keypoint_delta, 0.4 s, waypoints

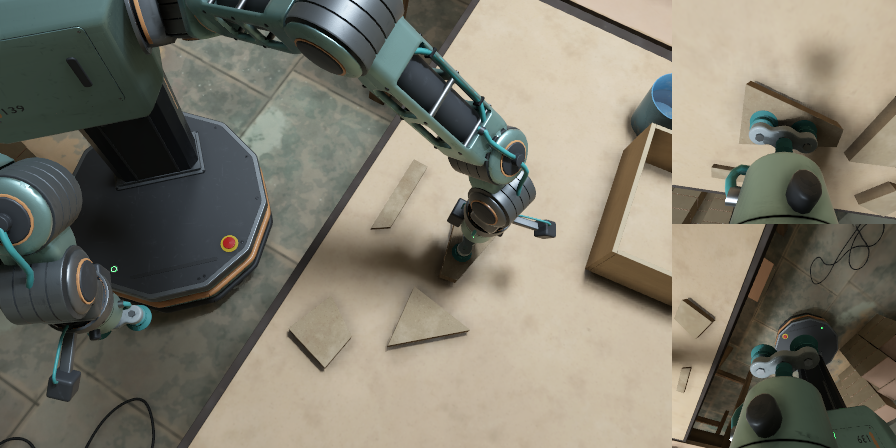R -261 702 130, 0 100 0, -97 0 -24, 40. L 232 877 300, 0 100 0, -51 0 -86, 0. Camera 1683, 1 94 35, 100 -1 0

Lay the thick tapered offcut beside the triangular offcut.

R500500500 L500502501499500499500500499
